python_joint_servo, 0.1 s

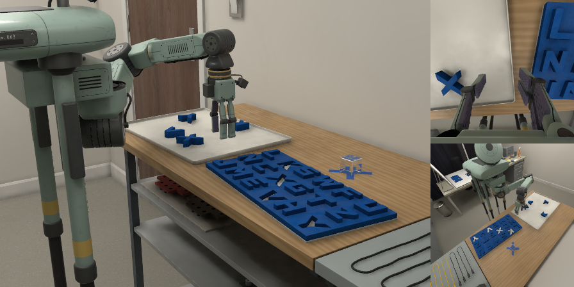R joints -64 105 65 127 63 100 -64, 565 -24 79, 0 -1 -100, -7 -100 1, 63. Torso joints 540. Base. Camera -226 -1324 517, 49 82 -30, 86 -52 -2
arm.servo_j([-1.113, 1.832, 1.134, 2.210, 1.096, 1.737, -1.124])
arm.gripper.move(0.063)
torso.move(0.540)
base.move(0.000, 0.000, 0.000)

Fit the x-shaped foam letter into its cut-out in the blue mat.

arm.servo_j([-1.285, 1.838, 1.137, 2.209, 1.092, 1.739, -0.961])
